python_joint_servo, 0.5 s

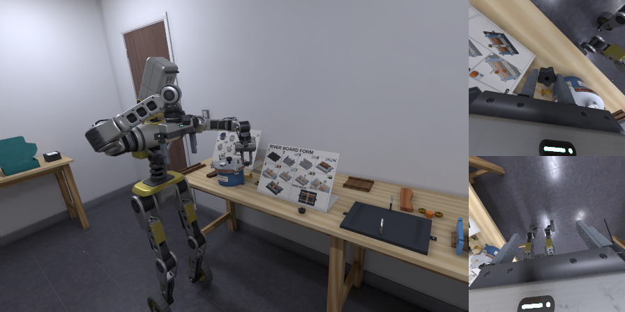R joints 110 32 -80 71 -79 115 -137, 499 -199 437, 0 0 -100, 0 -100 0, 110. L joints 46 72 -43 118 -99 100 155, 367 335 200, 0 1 -100, -90 -43 -1, 34. Torso joints 472. Base. Camera 1178 -689 699, -62 71 -33, 77 64 -9
right.servo_j([1.928, 0.553, -1.398, 1.235, -1.383, 2.006, -2.392])
right.gripper.move(0.110)
left.servo_j([0.804, 1.259, -0.752, 2.062, -1.733, 1.738, 2.711])
left.gripper.move(0.034)
torso.move(0.472)
base.move(0.000, 0.000, 0.000)

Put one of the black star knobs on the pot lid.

right.servo_j([1.928, 0.553, -1.399, 1.234, -1.384, 2.005, -2.392])
left.servo_j([0.642, 1.733, -0.767, 2.349, -1.563, 1.392, 2.707])
left.gripper.move(0.024)
